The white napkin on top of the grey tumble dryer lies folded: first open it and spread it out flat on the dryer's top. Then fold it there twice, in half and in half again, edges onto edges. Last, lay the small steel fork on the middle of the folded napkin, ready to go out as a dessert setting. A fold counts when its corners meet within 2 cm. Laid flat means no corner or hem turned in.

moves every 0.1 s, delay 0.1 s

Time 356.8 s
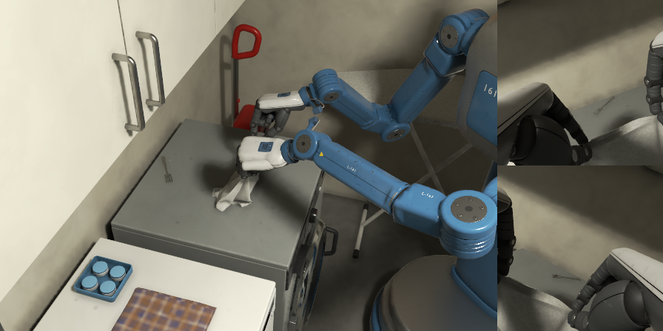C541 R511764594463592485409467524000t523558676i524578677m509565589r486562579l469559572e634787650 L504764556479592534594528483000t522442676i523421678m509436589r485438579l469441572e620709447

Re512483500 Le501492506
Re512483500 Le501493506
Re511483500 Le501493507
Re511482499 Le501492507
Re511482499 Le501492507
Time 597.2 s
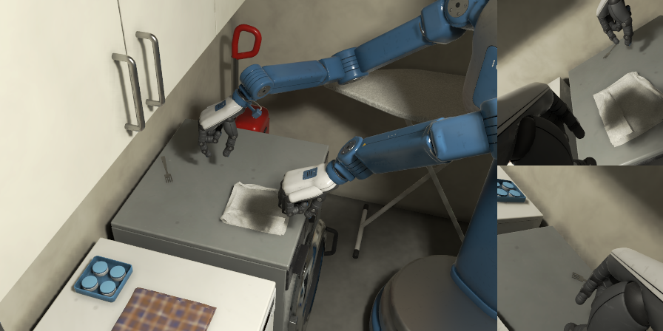C541 R476775591498600497400498492019t521538677i521595678m509562605r486557594l470555585e593738667 L541769516495600505599506485020t522463676i522404678m509438605r486443593l470445585e624640436

R493499506501498500500 L541501487497495496500e514505480
R494498505501498500500 L534501488498496497500e508498491
R496498504501498500500 L527501490498497497500
R497499503501499500500 L522500492498497497500
L515500495
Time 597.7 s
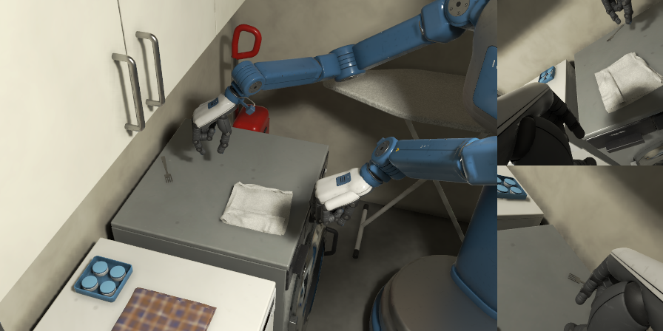C541 R472775594499600499401499488019t521538677i521595678m509562605r486557594l470555585e590735667 L560769509498600501600502494020t522463676i522404678m509438605r486443593l470445585e633644423

R501498500500500500500
hold
R501498500
hold
hold
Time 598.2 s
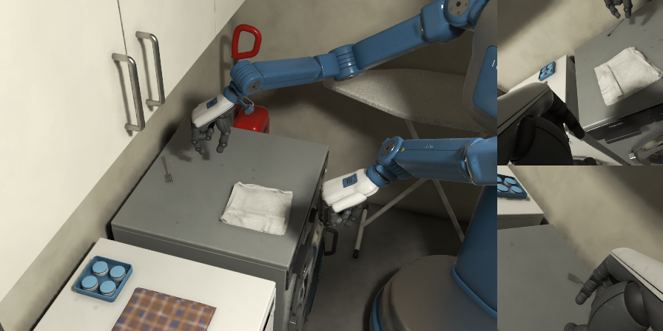C541 R471775595500600499401500487019t521538677i521595678m509562605r486557594l470555585e590735667 L564770508501600500600499496020t522463676i522404678m509438605r486443593l470445585e634644422

hold
L502500500
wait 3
Ri500501500
Rt500492502i499511502
Rt500474503i499523502
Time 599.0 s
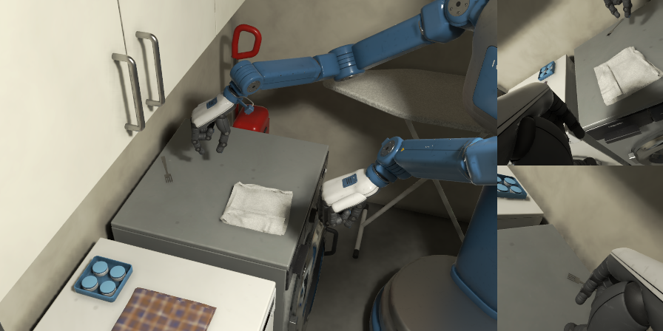C541 R471775595500600499401500487019t521538677i521595678m509562605r486557594l470555585e590735667 L564770508501600500600499496020t522463676i522404678m509438605r486443593l470445585e634644423

Rt501463501i500541499
Rt501462497i501539496
Rt501473496i501525496
Rt500484497i501510498
Ri500503499
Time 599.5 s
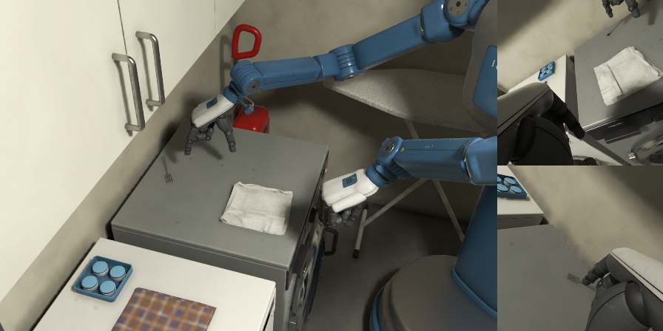C541 R471775595500600499401500487092t522491677i522646677m509562606r486557594l470555585e590735667 L564770508501600500600499496020t522463676i522404678m509438605r486443593l470445585e634644423

hold
R500499500t500506501i500499500
R495500501500499500500t500510502i500498501
R491501501500498500500t500512501i500496500
R490502501500497500500t500511500i500494500
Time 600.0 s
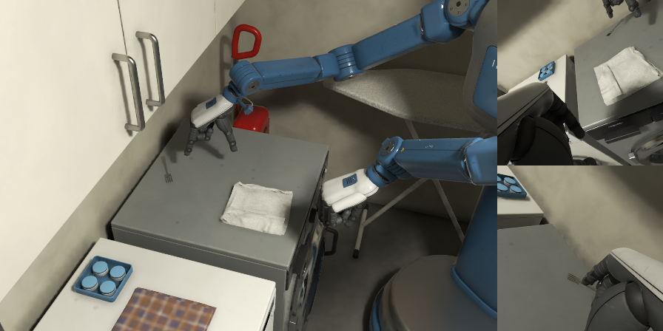C541 R470775595500600500401500487090t522491677i522642678m509562606r486557594l470555585e589735666 L564770508501600500600499496020t522463676i522404678m509438605r486443593l470445585e634644423

R490502502500497500500t499510500i499491500
R490502503500498501500t499509500i499491500
R489501502500498501500t500510500i500490500
R490503502500498501500t500510500i500490500
R490503502500498501500t500510500i500490500
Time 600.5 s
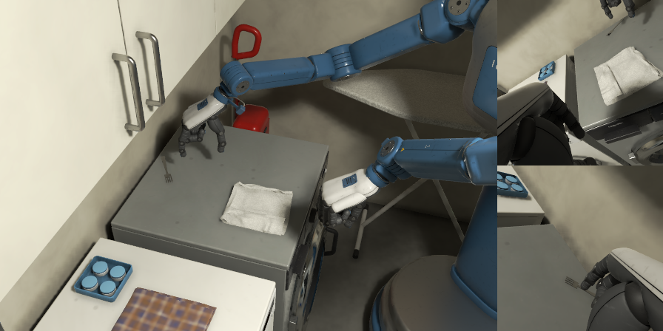C541 R464777596500600500402500482069t521506677i521630678m509562606r486557594l470555585e586733664 L564770508501600500600499496020t522463676i522404678m509438605r486443593l470445585e634644423

R491504502500498501500t500509499i500490500
R491504502500498501500t500508495i500490497
R491505502500498500500t500508490i500490491
R491504502t501509483i501490485
R491504502500499501500t500504490i502491482
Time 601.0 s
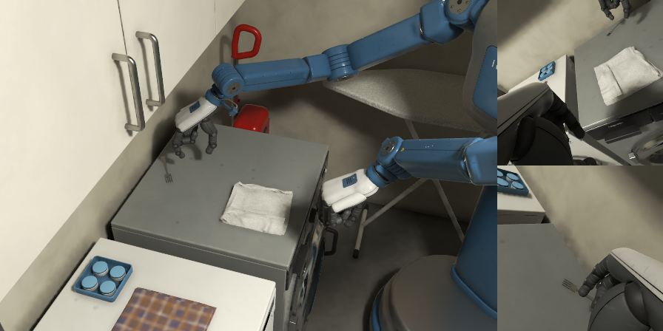C541 R457781598501600500403501478041t521524671i521610674m509562606r486557594l470555585e583732661 L564770508501600500600499496020t522463676i522404678m509438605r486443593l470445585e634644423

R492506502500499501500t501503492i502492488
R492506502500498501500t501505494i501492495
R492506502t502508494i501491499
R492506502500499501500t502510497i501495500
R493506502500499501500t501508499i500495500
